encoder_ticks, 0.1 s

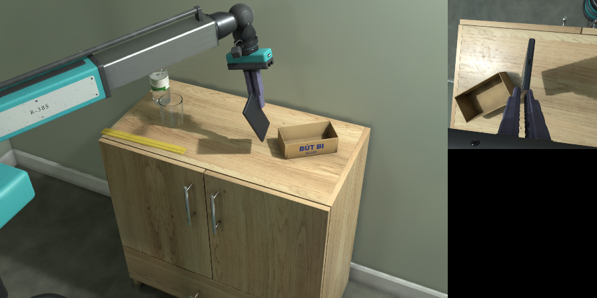R joints 31 93 309 -14 -92 -30, 736 -456 972, -11 -24 -97, 1 97 -24, 8. Torso joints 653. Camera -553 -1040 1943, 68 38 -63, 45 -89 -4
2396,3107,309,1890,1003,1705,8,653

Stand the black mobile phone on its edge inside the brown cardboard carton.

2398,3119,293,1891,1073,1769,0,653
